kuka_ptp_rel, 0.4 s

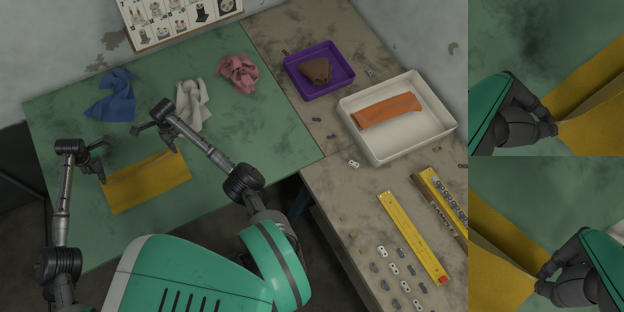R joints 55 11 -37 58 33 -96 19, 551 -131 872, -56 -5 -83, 82 7 -56, 0, tips 14 41 125, 17 53 126, 7 45 63, -10 43 56, -22 42 51. L joints 59 12 -43 54 40 -94 20, 553 127 873, -58 5 -81, -81 7 59, 0, tips 15 -42 126, 16 -55 127, 6 -45 63, -10 -43 56, -22 -42 51. Torso joints 311. Base. Camera -14 -92 2042, 35 -17 -92, -45 -89 0

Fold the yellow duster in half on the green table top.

R: PTP_REL {A1 2.27, A2 -2.12, A3 -0.32, A4 -7.04, A5 -0.22, A6 3.03, A7 -2.10}
L: PTP_REL {A1 2.57, A2 -2.96, A3 -0.40, A4 -8.40, A5 -0.25, A6 2.71, A7 -2.81}
